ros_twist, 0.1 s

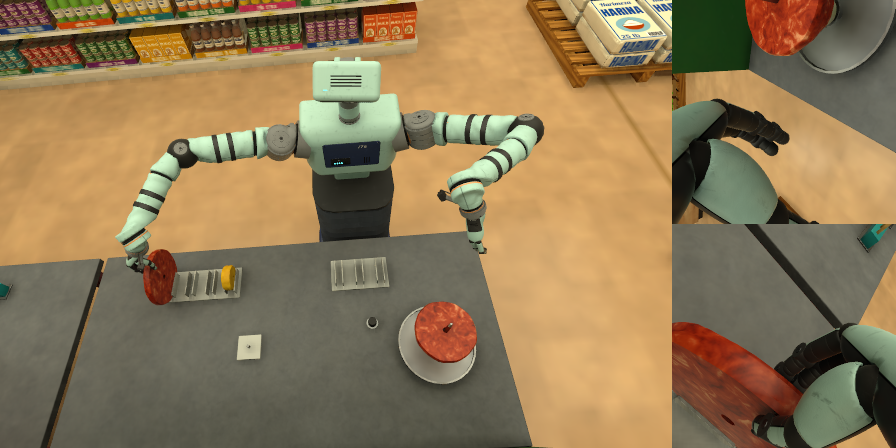R 403 -703 981, 0 26 -97, 1 -97 -26, 16, tips 13 25 104, 20 53 105, 5 53 105. L 438 342 1137, -28 53 -80, -93 6 36, 75, tips 13 4 104, 20 -83 106, 5 -83 105. Base. Camera 918 -28 2051, -51 -4 -86, 4 100 -6

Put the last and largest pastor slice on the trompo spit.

right_twist: {linear: {x: -0.002, y: 0.004, z: 0.083}, angular: {x: 0.00, y: 0.00, z: 0.00}}
right_gripper: {position: 0.001}
right_thumb: {thumb_x: 0.000, thumb_y: 0.000, thumb_z: 0.000}
right_index: {index_x: 0.000, index_y: 0.000, index_z: 0.000}
right_middle: {middle_x: 0.000, middle_y: 0.000, middle_z: 0.000}
left_twist: {linear: {x: 0.000, y: 0.000, z: 0.000}, angular: {x: 0.00, y: 0.00, z: 0.00}}
left_gripper: {position: 0.075}
left_thumb: {thumb_x: 0.000, thumb_y: 0.000, thumb_z: 0.000}
left_index: {index_x: 0.000, index_y: 0.000, index_z: 0.000}
left_middle: {middle_x: 0.000, middle_y: 0.000, middle_z: 0.000}
cmd_vel: {linear: {x: 0.000, y: 0.000}, angular: {z: 0.00}}
